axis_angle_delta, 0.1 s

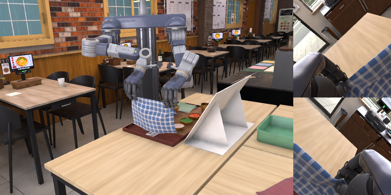R 506 -4 184, 9 -7 -99, 90 -42 11, 0, tips 16 43 122, 23 54 125, 4 51 124, -13 47 122, -27 49 109. L 619 170 183, 10 -6 -99, -75 65 -12, 0, tips 15 -46 122, 22 -56 127, 3 -52 125, -13 -47 122, -28 -49 109. Base. Camera 1720 194 547, -95 -11 -28, -10 99 -4

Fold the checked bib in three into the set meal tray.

right position: 1.0 -0.6 0.6; rotation: -0.58 -0.81 0.00 1.1; thumb: 0.3 2.1 -1.0; index: -0.3 -1.6 -0.7; middle: 0.1 -0.5 -0.3; ring: 0.0 0.0 0.0; little: 0.0 0.0 0.0
left position: 0.9 -0.5 0.6; rotation: -0.58 -0.81 0.00 1.1; thumb: 0.3 -2.1 -1.0; index: -0.3 2.0 -0.8; middle: 0.1 0.7 -0.4; ring: 0.0 0.0 0.0; little: 0.0 0.0 0.0
base: 0.0 0.0 0.0
